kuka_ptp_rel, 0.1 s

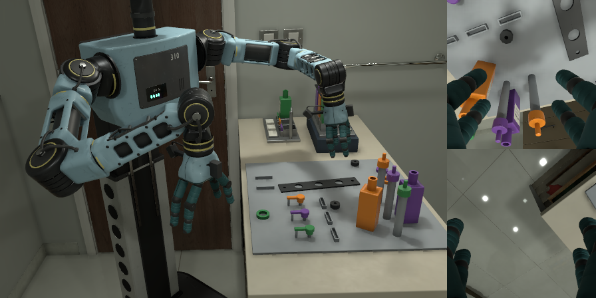R joints 55 45 -44 105 70 -114 -44, 471 -231 247, 0 0 -100, 0 100 0, 112, tips 19 -66 131, 19 66 131, -19 66 131, -19 -66 131. L joints 69 60 -71 102 70 -87 -29, 519 301 202, 19 7 -98, -36 93 0, 68, tips 18 42 131, 19 -42 131, -19 -42 131, -19 42 131. Torso joints 788. Base. Camera 987 -733 720, -61 67 -43, 76 65 -4

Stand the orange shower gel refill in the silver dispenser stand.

L: PTP_REL {A1 0.88, A2 -4.41, A3 -0.23, A4 -5.68, A5 -0.68, A6 0.78, A7 -3.95}
L: GRIP(68.1)
